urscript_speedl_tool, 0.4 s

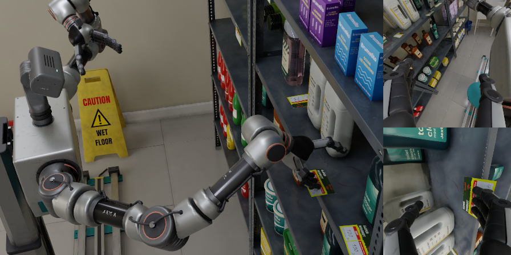R 299 939 1049, 78 61 13, -60 79 -10, 100, tips 0 -59 145, 23 58 147, 0 59 147, -23 58 146. L -369 870 1570, 58 56 -59, -80 28 -52, 126, tips 0 76 145, 23 -74 147, 0 -74 147, -23 -74 147. Base. Camera 2306, -4 60 80, 100 6 0

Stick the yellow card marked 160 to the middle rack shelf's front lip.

speedl(in_tool([0.000, 0.068, -0.105, 0.40, 0.01, 0.01]), a=5) # right
rq_move(55) # right
set_thumb([0.000, 0.000, 0.000]) # right
set_index([0.000, 0.000, 0.000]) # right
set_middle([0.000, -0.002, -0.003]) # right
set_ring([0.000, 0.000, 0.000]) # right
speedl(in_tool([0.000, 0.000, 0.000, 0.00, 0.00, 0.00]), a=5) # left
rq_move(0) # left
set_thumb([0.000, 0.000, 0.000]) # left
set_index([0.000, 0.000, 0.000]) # left
set_middle([0.000, 0.000, 0.000]) # left
set_ring([0.000, 0.000, 0.000]) # left
set_base([0.000, 0.000, 0.000])
